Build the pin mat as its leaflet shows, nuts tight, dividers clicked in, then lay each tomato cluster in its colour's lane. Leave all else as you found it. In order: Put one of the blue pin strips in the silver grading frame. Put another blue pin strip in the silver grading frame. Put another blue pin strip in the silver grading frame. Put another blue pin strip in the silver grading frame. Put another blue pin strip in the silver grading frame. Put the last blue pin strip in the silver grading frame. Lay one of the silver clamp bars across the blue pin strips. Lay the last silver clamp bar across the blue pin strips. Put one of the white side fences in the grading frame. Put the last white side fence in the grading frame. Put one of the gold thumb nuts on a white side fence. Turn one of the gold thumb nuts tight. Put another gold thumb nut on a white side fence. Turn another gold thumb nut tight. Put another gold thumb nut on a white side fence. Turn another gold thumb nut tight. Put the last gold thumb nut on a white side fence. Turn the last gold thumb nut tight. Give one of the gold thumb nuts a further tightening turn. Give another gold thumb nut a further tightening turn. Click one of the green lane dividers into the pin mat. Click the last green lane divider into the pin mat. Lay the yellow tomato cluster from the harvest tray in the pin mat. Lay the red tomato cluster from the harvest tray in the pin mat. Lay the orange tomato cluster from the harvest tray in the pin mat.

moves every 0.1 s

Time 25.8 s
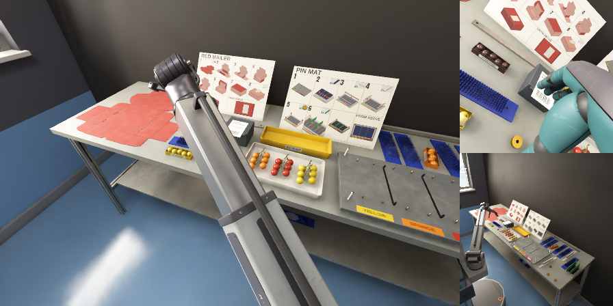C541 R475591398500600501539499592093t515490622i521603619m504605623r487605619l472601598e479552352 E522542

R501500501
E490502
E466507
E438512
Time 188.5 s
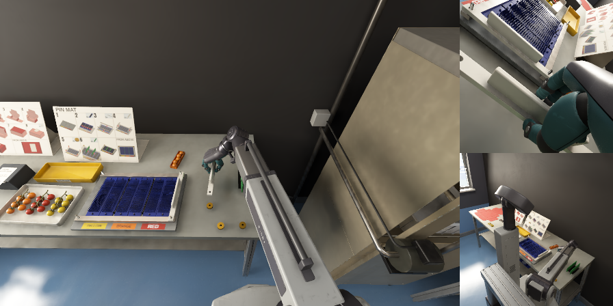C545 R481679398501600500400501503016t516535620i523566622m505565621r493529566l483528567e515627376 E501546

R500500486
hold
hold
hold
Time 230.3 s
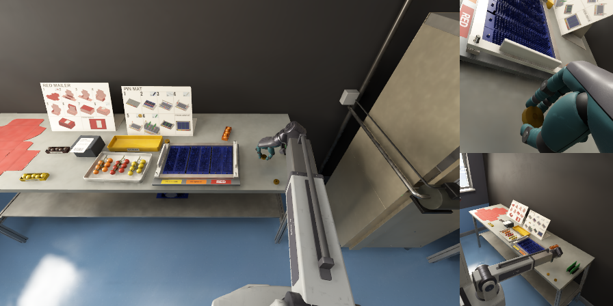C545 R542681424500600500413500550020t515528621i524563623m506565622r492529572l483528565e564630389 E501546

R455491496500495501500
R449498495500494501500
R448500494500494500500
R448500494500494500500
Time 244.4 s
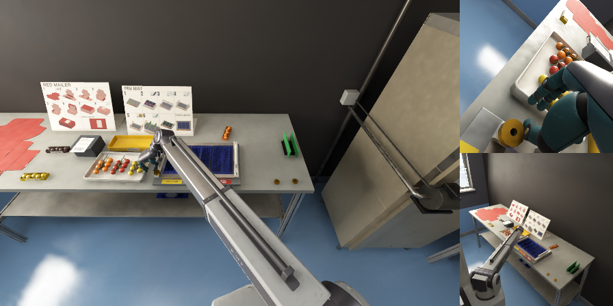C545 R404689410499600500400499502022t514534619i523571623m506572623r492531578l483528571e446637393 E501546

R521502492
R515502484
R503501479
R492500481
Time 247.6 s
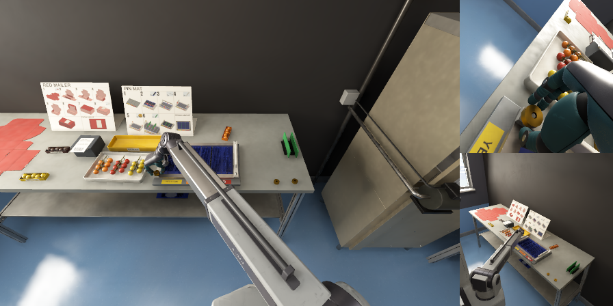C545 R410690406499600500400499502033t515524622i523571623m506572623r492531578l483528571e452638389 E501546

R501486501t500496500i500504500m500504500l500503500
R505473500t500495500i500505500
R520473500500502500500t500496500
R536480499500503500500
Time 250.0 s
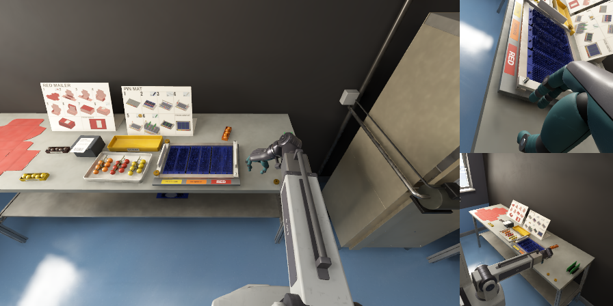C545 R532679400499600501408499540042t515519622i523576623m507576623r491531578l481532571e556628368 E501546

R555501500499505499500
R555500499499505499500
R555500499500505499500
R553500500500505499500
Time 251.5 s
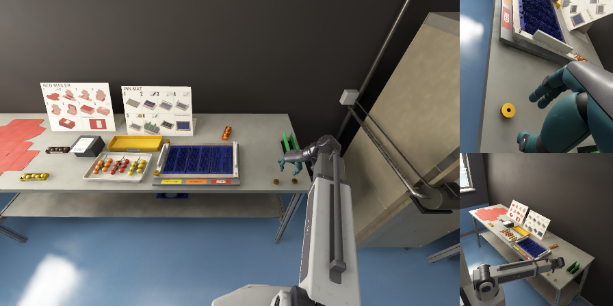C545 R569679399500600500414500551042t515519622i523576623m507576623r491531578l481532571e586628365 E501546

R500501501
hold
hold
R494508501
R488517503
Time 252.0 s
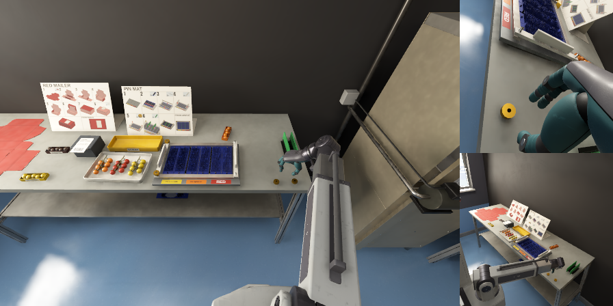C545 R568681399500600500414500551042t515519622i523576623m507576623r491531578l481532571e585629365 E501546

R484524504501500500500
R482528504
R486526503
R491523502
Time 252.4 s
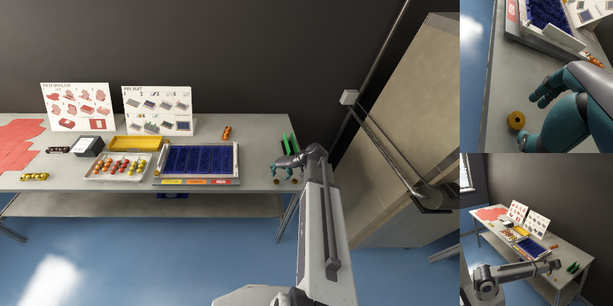C545 R561692400500600500414500551042t515519622i523576623m507576623r491531578l481532571e579639366 E501546

R495522502
R498520501
R500518500
R500515501
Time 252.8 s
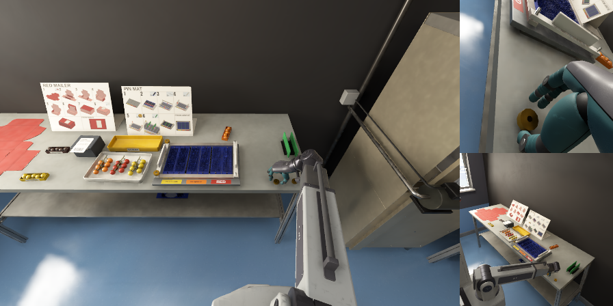C545 R560701401500600500414500551042t515519622i523576623m507576623r491531578l481532571e578646366 E501546

R501509501
hold
hold
hold
Rt500502500i500496500m500497500
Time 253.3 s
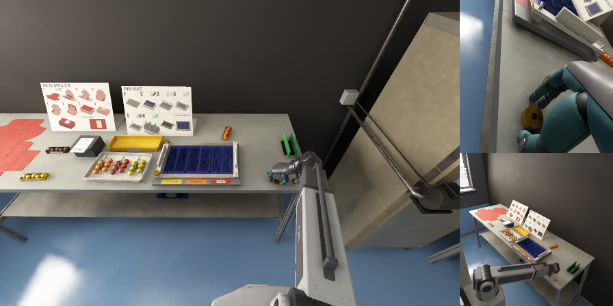C545 R560703401500600500414500551041t515520622i523576623m507576623r491531578l481532571e578648367 E501546

Rt500506500i500493500m500493500
Rt500509500i500492500m500490500
Rt500510500i500494500m500495500
Rt500503500i500495500m500495500
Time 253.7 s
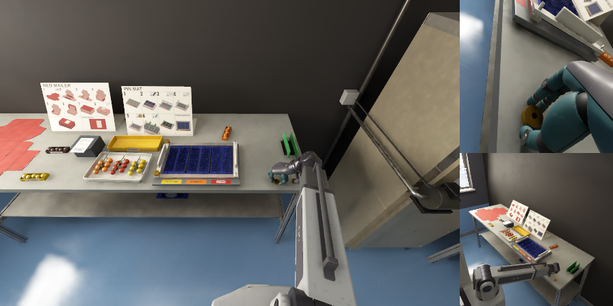C545 R560703401500600500414500551027t515525622i523568623m506567623r491531578l481532571e578648367 E501546

Rt500503500
Rt500504499i500497499m500498499
Rt501514496i499493498m499494498r500499496l501500497
Rt503524491i499488497m499489496l502499496
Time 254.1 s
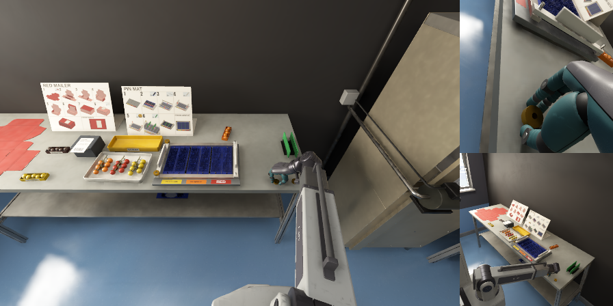C545 R560703401500600500414500551022t515527621i523564623m506565622r492531576l482532569e578648367 E501546

Rt503526490i498488497m499488495r500499496
Ri498487497m500488495r500499496l502500496
Rm500487495r500499496l502500496
Rt502517495i499491498m500491497r500499496
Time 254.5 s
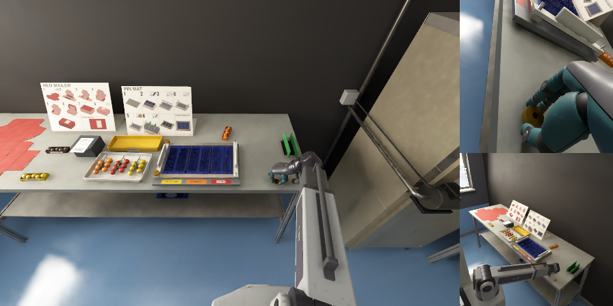C545 R560703401500600501414500551021t515529621i523564623m506565622r492530572l483531564e578648366 E501546

Rt501515495i499492498m500492497r500499496l501499496
Rr500499496l501499496
Rl501499502
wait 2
Rl501500504
hold
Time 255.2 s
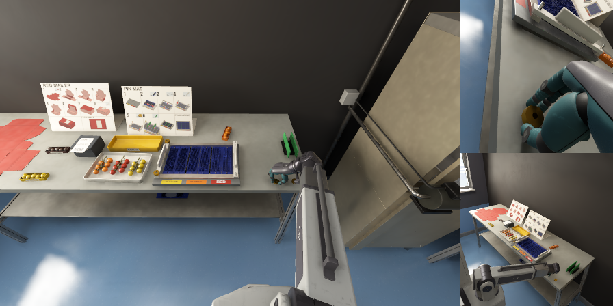C545 R560703401500600501414500551021t515528621i523564623m507565622r492529571l484529563e578648366 E501546

Rl501500504
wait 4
R500490500
R500478500
R500470501
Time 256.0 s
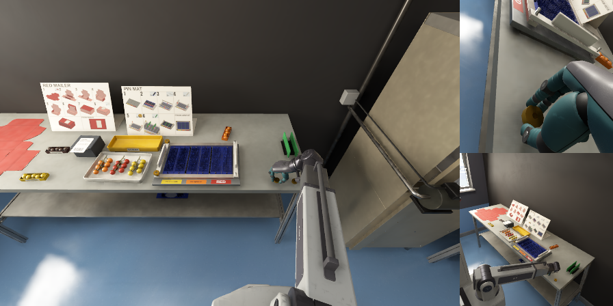C545 R560699400500600501414500551021t515528621i523564623m507565622r492529571l483529564e578644366 E501546

R500467501
R499467501
R495469501500499500500
R483474504500496500500
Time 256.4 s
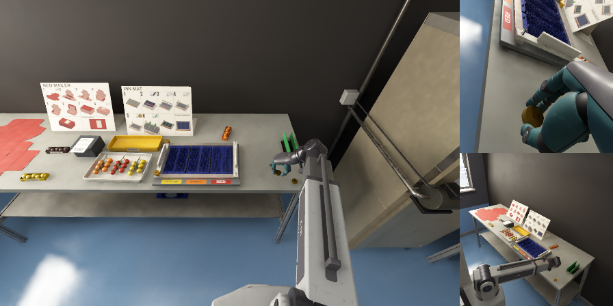C545 R559684401500600501414500551021t515528621i523564623m507565622r492529571l483529564e577632366 E501546

R470481506500494501500
R459490507500492501500
R453497508500491500500
R450500509500490500500
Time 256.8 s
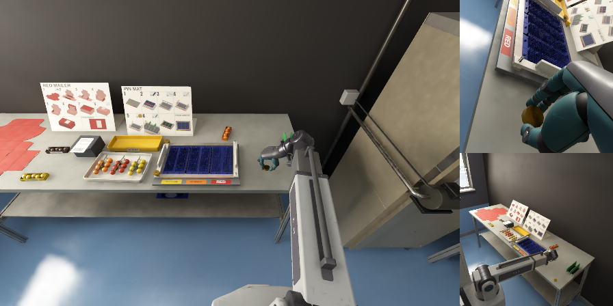C545 R542679404500600501409500540021t515528621i523564623m507565622r492529571l483529564e564628371 E501546

R450500509500490501500
R450500509500490501500
R451500508500490501500
R455502507500491501500
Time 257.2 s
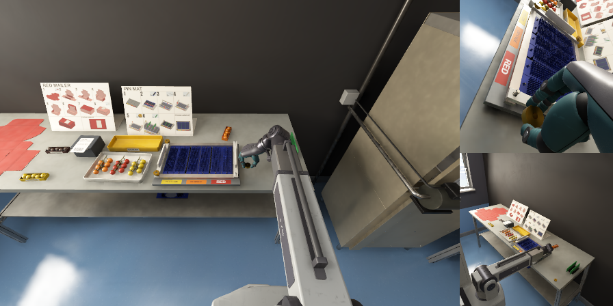C545 R520679407500600501403500526021t515528621i523564623m507565622r492529571l483529564e547627379 E501546

R463506506500493501500
R478512504500496501500
R492515502
R500510501
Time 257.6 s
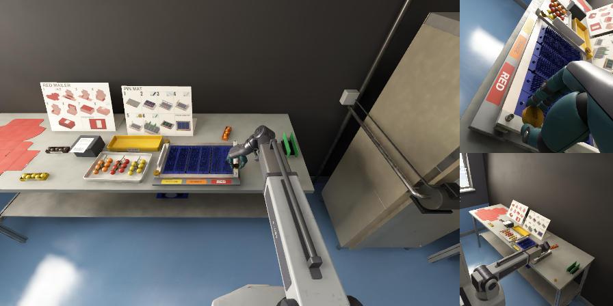C545 R509683409500600500402500519021t515528621i523564623m507565622r492529571l483529564e538631383 E501546

R502504501500500500500
hold
hold
R501499500
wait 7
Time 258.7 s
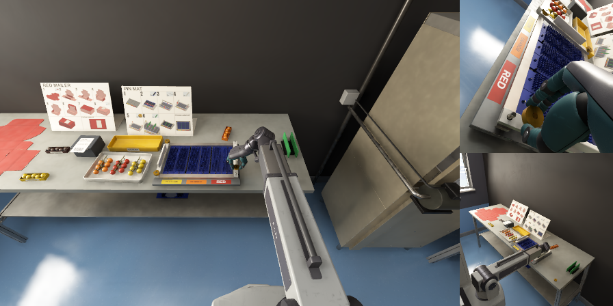C545 R509684409500600500402500519021t515528621i523564623m507565622r492529571l483529564e538632383 E501546

R501502493
R500504486
R500505488
R500505494
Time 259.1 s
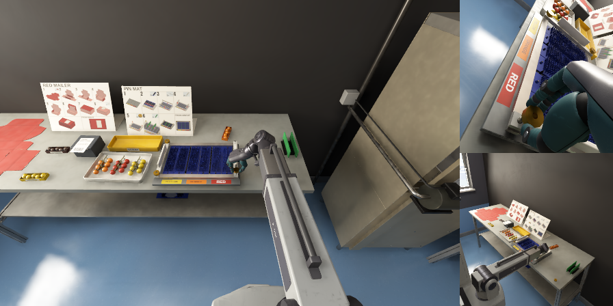C545 R509686405500600501402500519021t515528621i523564623m507565622r492529571l483529564e538633379 E501546

R500505498
hold
R501502501
hold
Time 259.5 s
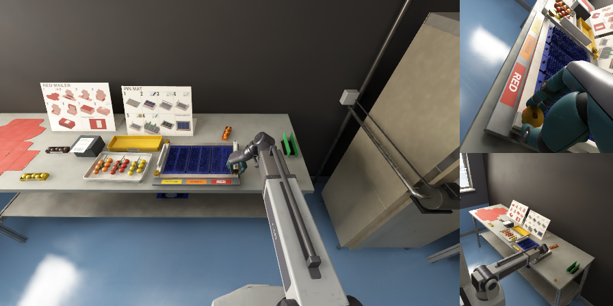C545 R508687404500600500402500519021t515528621i523564623m507565622r492529571l483529564e538635378 E501546

hold
R502502501
R501503501
R501504500
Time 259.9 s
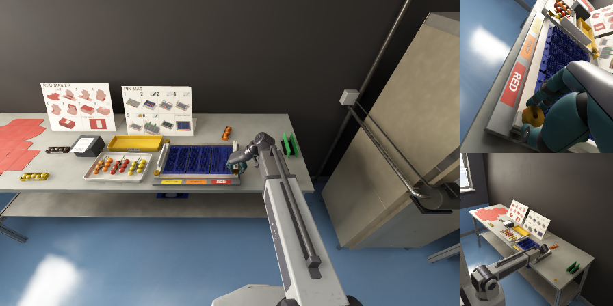C545 R508687405500600501402500519021t515528621i523564623m507565622r492529571l483529564e538635378 E501546

hold
hold
R501499501
R501495501
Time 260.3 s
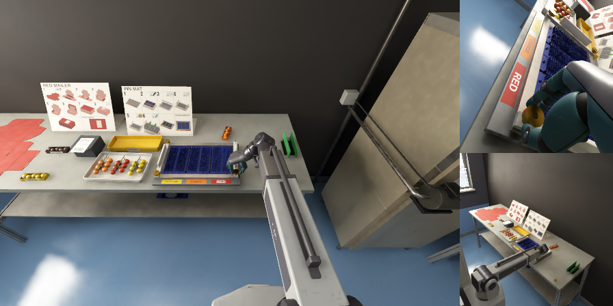C545 R509687404500600501402500519021t515528621i523564623m507565622r492529571l483529564e538635378 E501546

hold
R501500500
R501502500
R500502499
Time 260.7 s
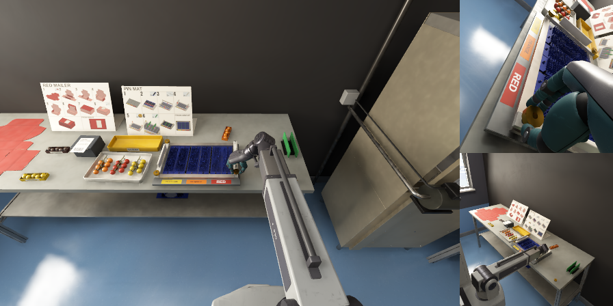C545 R509687404500600500402500519021t515528621i523564623m507565622r492529571l483529564e538634378 E501546

hold
R500501501
R500501502
R500501502
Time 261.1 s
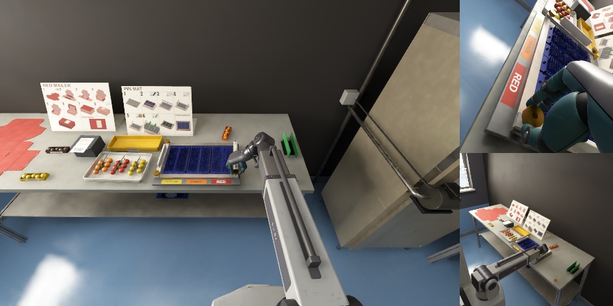C545 R508687404500600500402500519021t515528621i523564623m507565622r492529571l483529564e537635378 E501546

hold
R501501502
R502500502
R503500501
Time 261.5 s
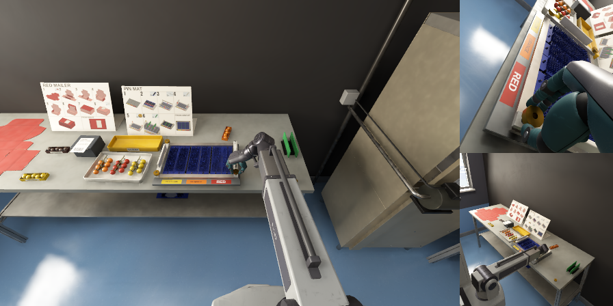C545 R508688405500600500402500519021t515528621i524564623m507565622r492529571l483529564e538635378 E501546

hold
R503500500
R503500499
hold
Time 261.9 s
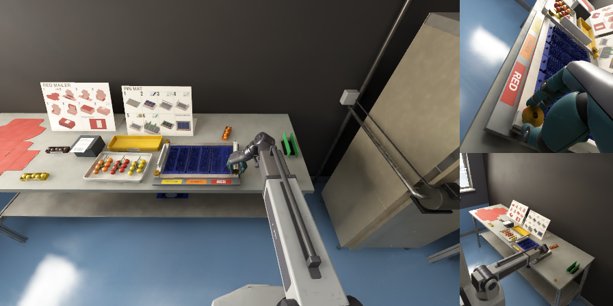C545 R509688405500600500402500519021t515529621i524565623m507566623r492529571l483529564e538635378 E501546

R502500499
R501501499
hold
R501502501
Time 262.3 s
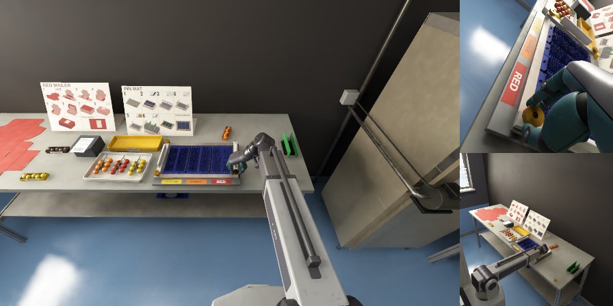C545 R509688404500600501402500519021t514529621i524565623m507566623r492529571l483529564e538635378 E501546

hold
hold
hold
R501501500
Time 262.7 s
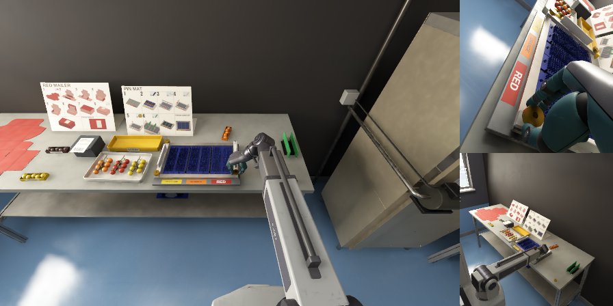C545 R508688404500600500402500519021t514529621i524565623m507566623r492529571l483529564e538636378 E501546

R501502500
R501503500
R501503500500503500500l500500504
R501501500500520500500
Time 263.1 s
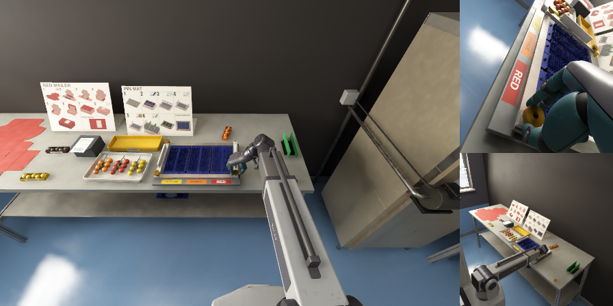C545 R508689404500600501402500521021t514529621i524564623m507566623r492529571l483528565e538637377 E501546

R501501500500538500500
R501501500500547500500l502501504
R501501500500549499500
R501501500500549499500
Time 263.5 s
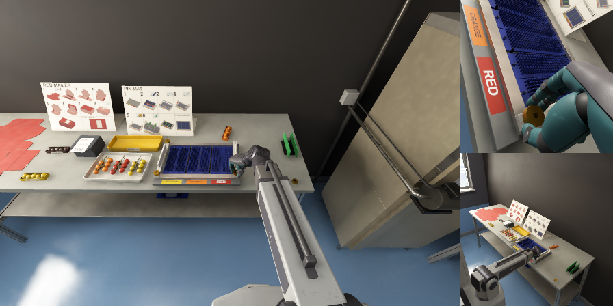C545 R508689405500600500441500581021t514529621i524565623m507567623r492529569l482528569e532636362 E501546

R501501500500548500500
R501501500500548500500
R501501500501545499500
R501500501501528499500
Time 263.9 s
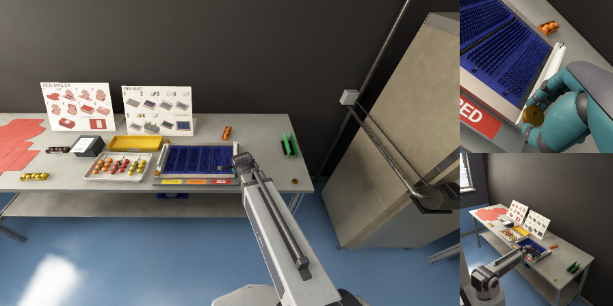C545 R508689405499600500499500600021t515529621i524565623m507567623r492529569l483528569e519636353 E501546

R501500501501510499500
hold
hold
R502501500499501500500t501511497i499494499m500493498l501500501
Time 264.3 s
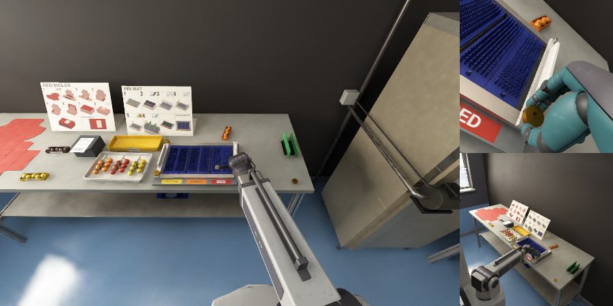C545 R508689405500600501508499600021t515529621i524565623m507566623r492529569l483528569e516636353 E501546

Rt500504499i500498499m500498499r500500499l500500501
Rt500499500i500500499m500501500r500500501l500500499
R501500500500497500500i500501500r500500501l501500500
R502500500500480500500t500499500r500500501l501500500
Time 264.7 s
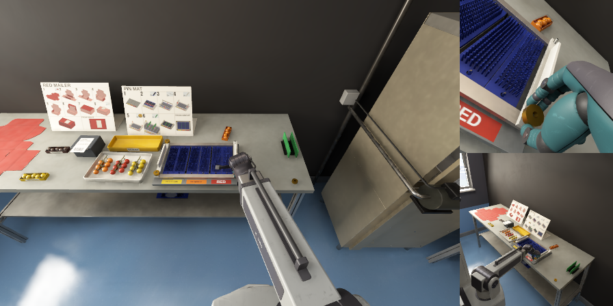C545 R508689405500600501507499600024t515528621i524566623m507568623r492529569l482528569e517636353 E501546

R503499500499463500500t500499500i499501500m500501500r500500499
R502498501500455501500t500497500i499502500m500503500r500500499
R501498501500452501500
R501498501500451501500t500498500m500502500
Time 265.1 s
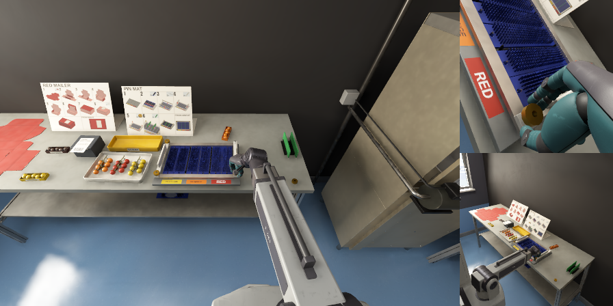C545 R509689404501600500439501579030t515525621i523570623m507571623r493529569l482528570e529635358 E501546

R501499502500451501500
R501499502500451502500i501500500r500500501l500501500
R501500501499454502500i500501500r499500503
R501500501499470501500i500502500l500503502
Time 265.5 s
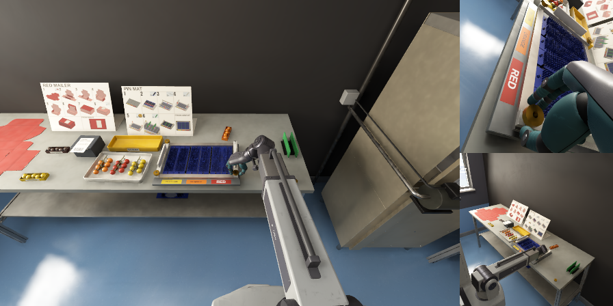C545 R509689404500600501403500523031t515525621i524570623m507571623r492529571l481529570e537636375 E501546

R500499502t500499501r499501503l501502501
R500499501499498501500r500501503l501502501
Rm499500500r500501503l501502500
Rl503498501
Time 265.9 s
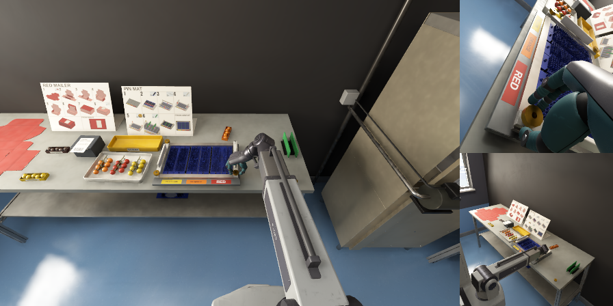C545 R508689405500600500402500519032t515524622i524571623m506571623r492530574l481531571e538636378 E501546

R501500501500500500500l503498500
Rl503498500
Rl502499500
R501500500
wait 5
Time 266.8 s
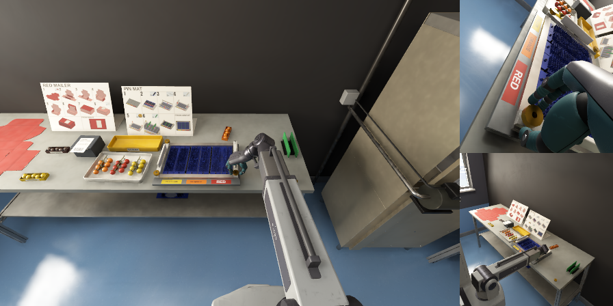C545 R509689405500600500402500519032t515524622i524571623m506571623r492530575l482528572e538636378 E501546

R497500501
R493500500
R490500494
R488500489
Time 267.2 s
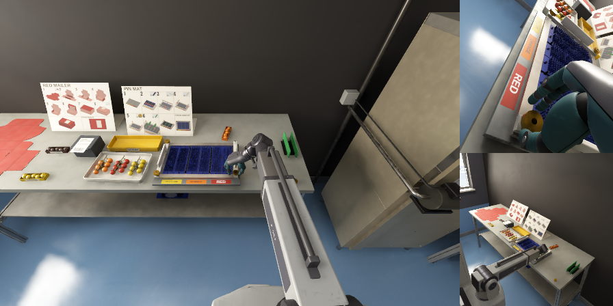C545 R506689404500600500402500519036t514520623i524571623m506571623r492530575l482528572e535636377 E501546

R483500493
R481500501
R484500511
R491500519
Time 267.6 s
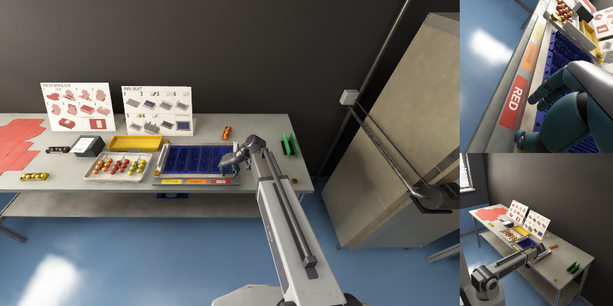C545 R499689403500600500402500519037t520520623i524572623m506571623r492530575l482528572e529636377 E501546

R502500522t495504499
R512501520
R520502511
R523502501
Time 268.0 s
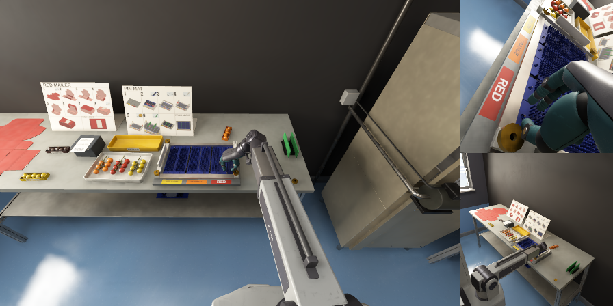C545 R502689410500600500402500519022t516535619i524572623m506571623r492530575l482528572e532636384 E501546

R519502490
R512502482
R500501479
R490500482
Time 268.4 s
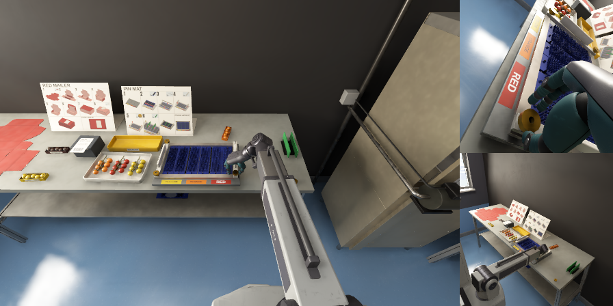C545 R506689405500600501402500519034t510522622i524572623m506571623r492530575l482528572e535636378 E501546

R483500491
R480500501
R484501511
R491501518
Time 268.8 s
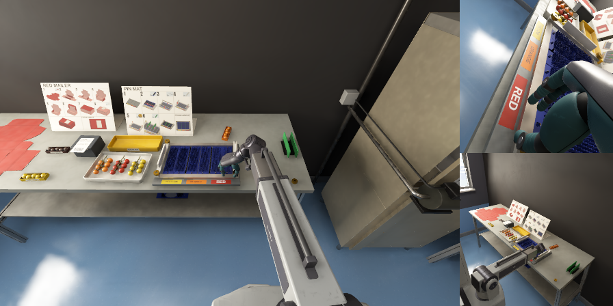C545 R499689403500600500402500519038t519518623i524572623m506571623r492530575l482528572e529636377 E501546

R502500521
R512501520
R520502512
R523502501
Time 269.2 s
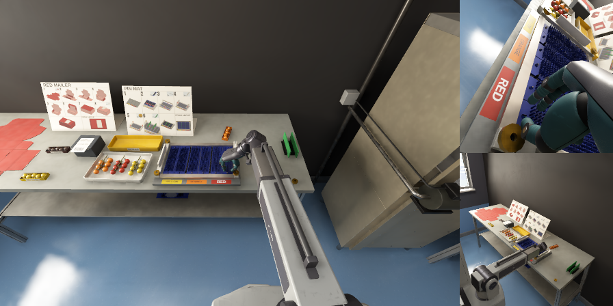C545 R502689410500600500402500519021t517535619i524572623m506571623r492530575l482528572e532636384 E501546

R519502490
R512502482
R501501479
R490500482
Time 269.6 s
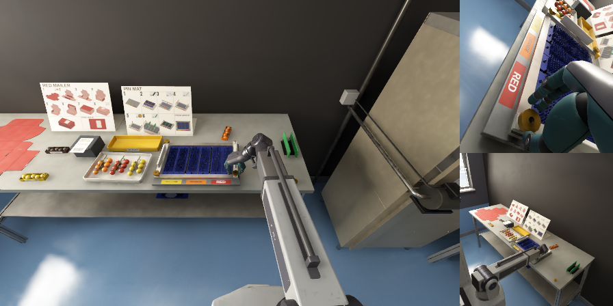C545 R506690404500600501402500519036t510520622i524572623m506571623r492530575l482528572e535637378 E501546

R483500491
R480500501
R484500511
R491501519
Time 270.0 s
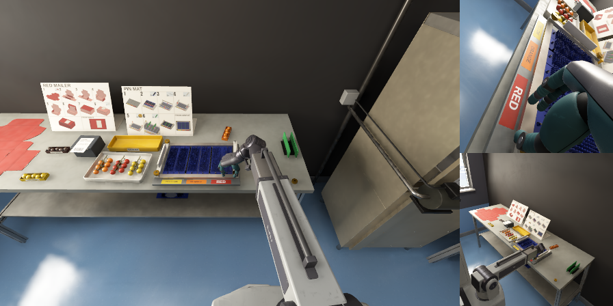C545 R499690403500600500402500519038t519518623i524572623m506571623r492530575l482528572e529637377 E501546

R502501521
R512501520
R520502512
R523502501
